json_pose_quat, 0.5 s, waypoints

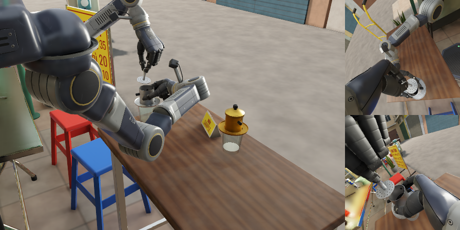R 530 133 937, -55 69 -47, 78 63 0, 49, tips 16 15 124, 24 79 126, 7 79 125, -10 43 56, -22 42 51. L 514 117 1045, -4 18 -98, -13 97 18, 0, tips 16 -36 124, 17 -50 125, 6 -45 63, -10 -43 56, -22 -42 51. Base. Camera -131 -725 1437, 59 65 -48, 74 -67 0
{"right": {"position": [0.530, 0.133, 0.937], "rotation": [0.462, -0.370, -0.774, -0.223], "gripper": 0.049, "thumb": [0.016, 0.015, 0.124], "index": [0.024, 0.079, 0.126], "middle": [0.007, 0.079, 0.125], "ring": [-0.010, 0.043, 0.056], "little": [-0.022, 0.042, 0.051]}, "left": {"position": [0.514, 0.117, 1.045], "rotation": [0.012, 0.066, -0.993, -0.092], "gripper": 0.000, "thumb": [0.016, -0.036, 0.124], "index": [0.017, -0.050, 0.125], "middle": [0.006, -0.045, 0.063], "ring": [-0.010, -0.043, 0.056], "little": [-0.022, -0.042, 0.051]}, "base": [0.000, 0.000, 0.000]}

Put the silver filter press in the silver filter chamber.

{"right": {"position": [0.530, 0.132, 0.935], "rotation": [0.463, -0.371, -0.774, -0.220], "gripper": 0.034, "thumb": [0.016, 0.039, 0.119], "index": [0.022, 0.066, 0.124], "middle": [0.006, 0.067, 0.123], "ring": [-0.010, 0.043, 0.055], "little": [-0.021, 0.041, 0.052]}, "left": {"position": [0.527, 0.124, 1.032], "rotation": [0.010, 0.075, -0.992, -0.101], "thumb": [0.019, -0.049, 0.120], "index": [0.019, -0.038, 0.119], "ring": [-0.011, -0.042, 0.056]}}
